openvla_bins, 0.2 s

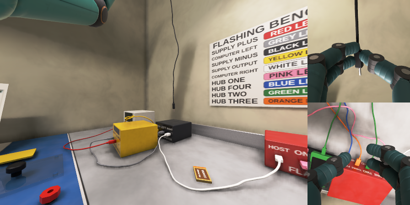R 361 -26 78, 0 100 0, -92 0 40, 21, tips 0 -19 146, 12 19 147, -12 19 147. L 71 -528 497, 67 14 73, -73 0 68, 1, tips 0 9 144, 12 -7 146, -12 -11 147. Base. Head 36 0. Camera 188, 0 -100 0

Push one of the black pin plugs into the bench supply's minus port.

128 128 128 128 128 128 43 128 128 128 128 128 128 128 128 128 128 128 128 128 128 128 0 128 128 128 128 128 128 128 128 128 128 128 128 128 128
